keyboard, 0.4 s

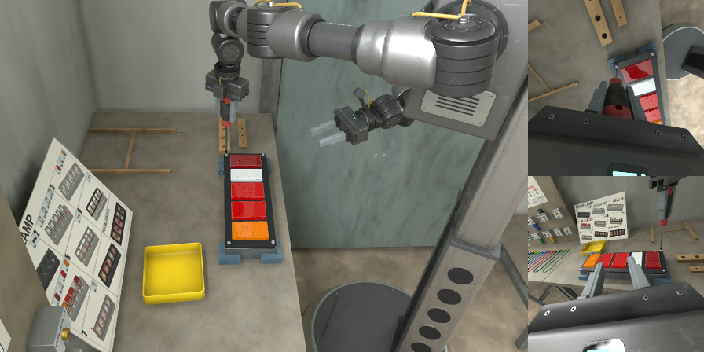R 194 767 1040, -91 21 -36, -36 0 93, 41. L -60 767 1123, 0 100 0, 87 0 -49, 32. Base. Camera 967, 4 66 75, 100 -6 0

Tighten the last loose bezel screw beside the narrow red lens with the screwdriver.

L> d1 q46 x32
